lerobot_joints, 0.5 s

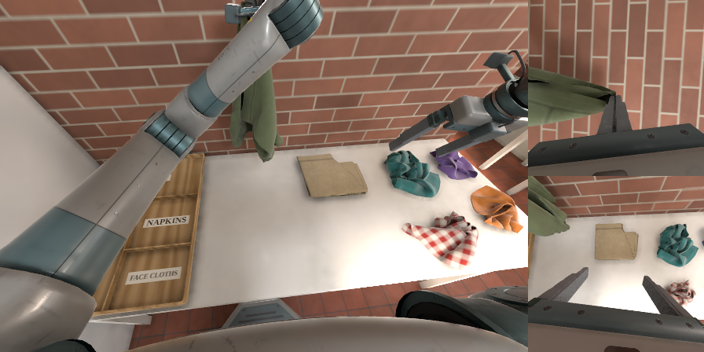R joints 20 103 -11 131 95 -69 48, 459 -464 1221, 37 8 -92, -13 -98 -14, 128. L joints 78 -6 -52 96 -17 -105 150, 757 -51 1478, 98 20 -9, 5 19 98, 3. Torso joints 850. Base. Head -7 51. Camera 131 -13 1569, 63 -7 -78, -11 -99 0
{"right_j1.pos": 19.7, "right_j2.pos": 102.6, "right_j3.pos": -10.7, "right_j4.pos": 130.5, "right_j5.pos": 94.9, "right_j6.pos": -69.0, "right_j7.pos": 48.1, "right_grip.pos": 100, "left_j1.pos": 77.6, "left_j2.pos": -6.3, "left_j3.pos": -52.1, "left_j4.pos": 96.1, "left_j5.pos": -17.4, "left_j6.pos": -105.1, "left_j7.pos": 150.5, "left_grip.pos": 2, "t1.pos": 849.5, "forward.pos": 0.0, "left.pos": 0.0, "turn_left.pos": 0.0, "pan.pos": -6.5, "tilt.pos": 50.6}

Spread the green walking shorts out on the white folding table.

{"right_j1.pos": 32.2, "right_j2.pos": 84.9, "right_j3.pos": -21.7, "right_j4.pos": 138.5, "right_j5.pos": 76.7, "right_j6.pos": -68.3, "right_j7.pos": 54.1, "right_grip.pos": 100, "left_j1.pos": 77.4, "left_j2.pos": -6.3, "left_j3.pos": -52.2, "left_j4.pos": 96.3, "left_j5.pos": -17.7, "left_j6.pos": -105.1, "left_j7.pos": 150.6, "left_grip.pos": 2, "t1.pos": 851.5, "forward.pos": 0.1, "left.pos": -0.1, "turn_left.pos": 0.0, "pan.pos": -6.5, "tilt.pos": 50.6}
